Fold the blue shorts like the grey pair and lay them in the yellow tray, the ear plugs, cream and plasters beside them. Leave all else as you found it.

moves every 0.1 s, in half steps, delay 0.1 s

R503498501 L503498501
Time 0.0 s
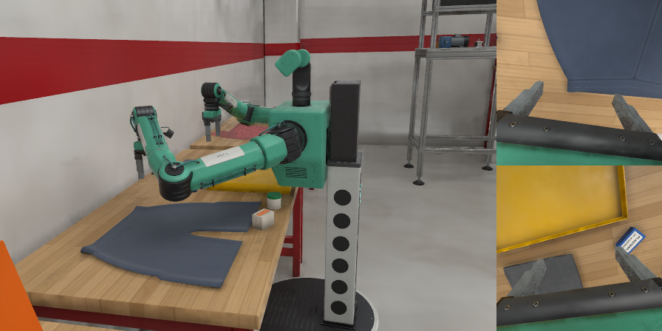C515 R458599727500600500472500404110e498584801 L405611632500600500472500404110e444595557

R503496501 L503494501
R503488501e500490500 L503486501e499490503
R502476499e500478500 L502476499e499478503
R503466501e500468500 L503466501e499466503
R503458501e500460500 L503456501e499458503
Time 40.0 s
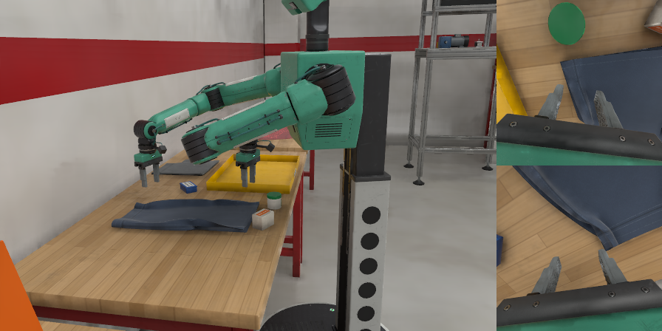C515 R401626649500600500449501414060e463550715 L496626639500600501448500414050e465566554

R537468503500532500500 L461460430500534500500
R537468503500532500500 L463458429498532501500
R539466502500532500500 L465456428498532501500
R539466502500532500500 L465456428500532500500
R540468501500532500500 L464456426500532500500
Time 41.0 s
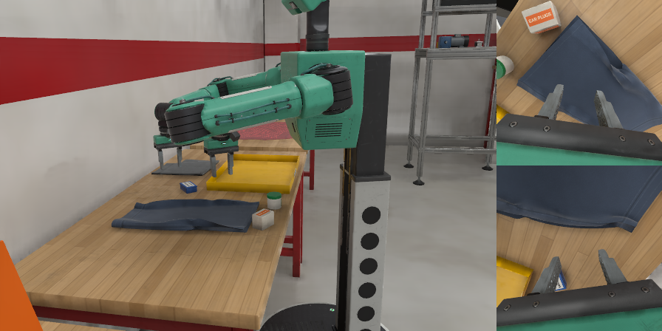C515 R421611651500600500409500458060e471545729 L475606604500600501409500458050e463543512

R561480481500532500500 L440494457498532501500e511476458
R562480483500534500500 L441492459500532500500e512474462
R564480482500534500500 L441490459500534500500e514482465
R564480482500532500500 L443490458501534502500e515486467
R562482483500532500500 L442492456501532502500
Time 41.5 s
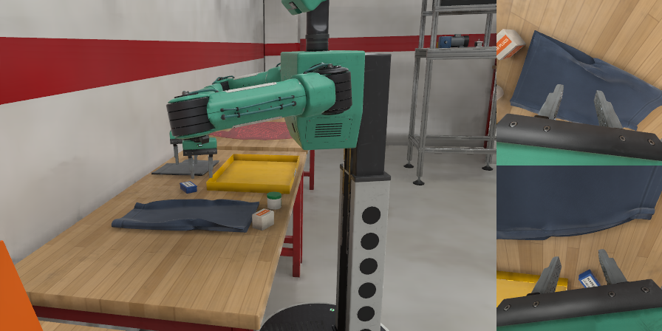C515 R439605646500600500400500491060e473544732 L457604592500600501400500491050e466537501

R560484484499534498500 L440492457498532501500
R558484483499532498500 L442490460498532501500
R548488487502526499500 L458494470500526500500
R536490489502518499500 L471496476501520502500
R520494495500510500500 L487498487
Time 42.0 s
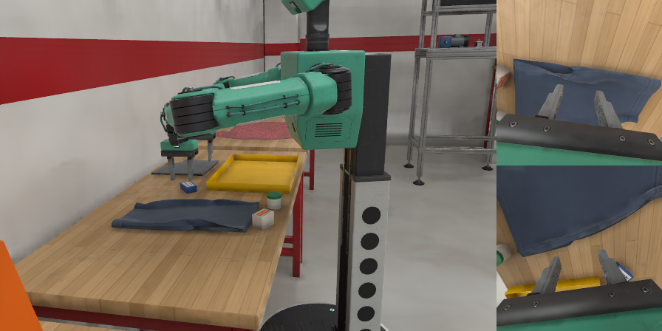C515 R454602642500600501402500519060e474545732 L442602582501600501402500519050e469534494

L497498495
hold
hold
hold
R503512501497496499496 L503512501500500500505
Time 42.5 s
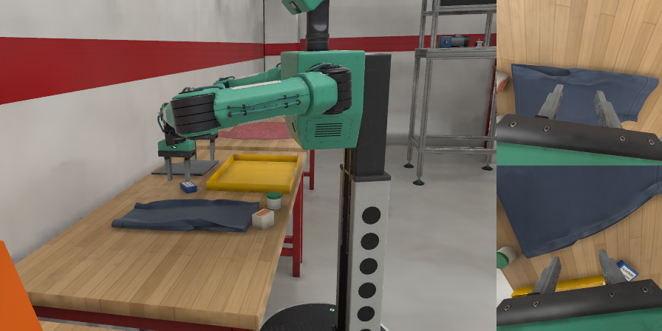C515 R455601642500600500402500522060e474545732 L441602581500600501402500521050e470534493

R502532503496494500500 L501526502500498500500
R504552510494494501500 L503542505500494500497
R504566514491492501500 L505554508500492500500
R505570516491490501500 L506560510498492501500
R505570516491490501500 L506558510498492501500
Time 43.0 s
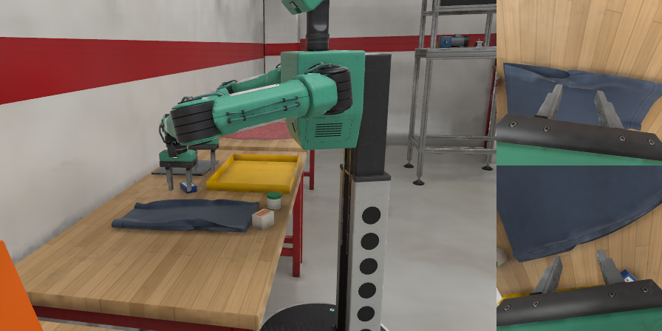C515 R455614644500600495401501516056e478550736 L441613582500600500401500517052e470539495

R505570516491490501500 L507558512500492500500
R504570514490490504500 L506558510500492500500
R503570512490490504500 L507558507500492500500
R505566511491490501500 L507556507501492502500
R504554510493494500500 L506546506501494502500
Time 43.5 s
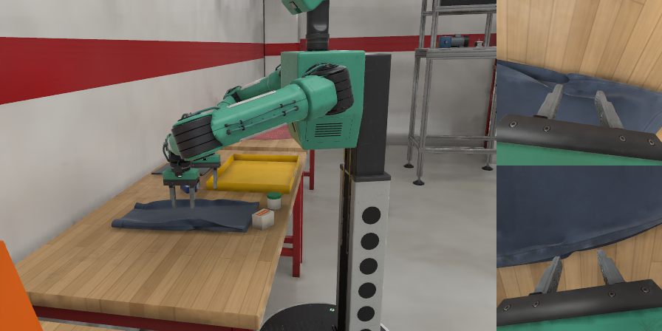C515 R456632648499599487400500507056e486557740 L442627585500600500401500510052e469549499

R503538505494496501500 L503530505
R502518503 L503514501500498500500
R503504501
hold
L502498499
L502500499
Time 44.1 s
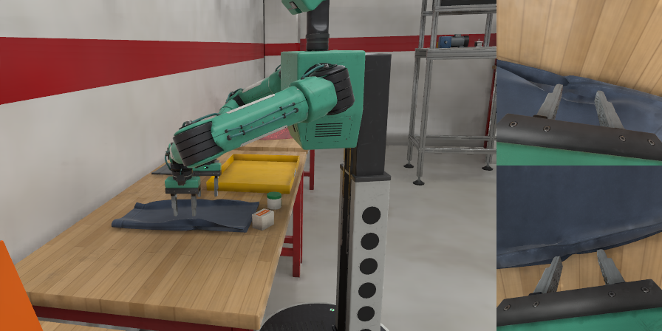C515 R456641649500598483400500503056e489560742 L443635586500600500400500507052e470554501

R502500499500498500500 L503504501500498500500
R503502498500496500500 L503508501
R503502498 L500510500500496500500
R503502498500498500500 L500510500
R503504498500496500500 L500510500501496502500
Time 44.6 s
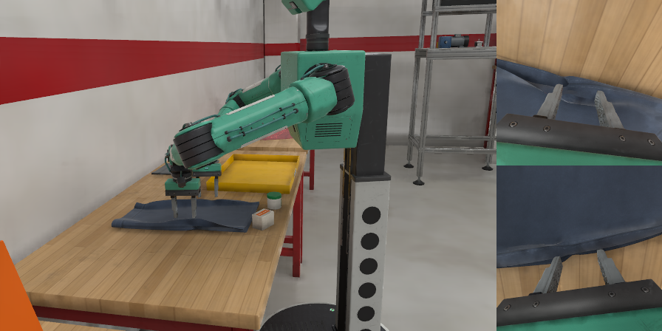C515 R456642649500598483400500501056e489560741 L443637586500600500400500505052e470555501

R504504500 L503510501501496502500
R504502500500498500500 L503510501500496500500
R504502500501498502500 L501510502500496500500
R503502498501496502500 L501510502500496500500
R503502498500496500500 L503510501500496500500
